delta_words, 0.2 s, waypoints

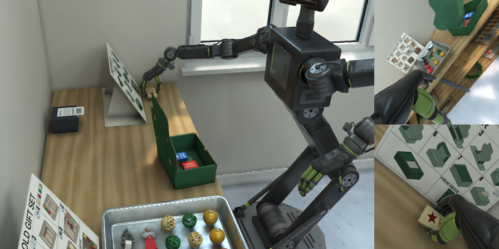R -163 960 1963, 0 100 0, -97 0 -26, 44, tips 16 17 124, 21 76 125, 4 76 125, -12 76 121, -27 73 109. L 420 798 992, 0 98 -18, 100 0 0, 96, tips 15 12 123, 21 -106 124, 4 -106 125, -13 -107 121, -28 -104 102. Base. Camera 1791, 1 51 86, 100 -2 0

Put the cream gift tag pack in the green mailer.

R right 36 up 58 near 48 tipaway 0 close 15t500521496i500488498m500495499r500497499l500500500 L right 0 tipaway 0 close 1t500500500i500500500m500500500r500501500l500499500 B500500500
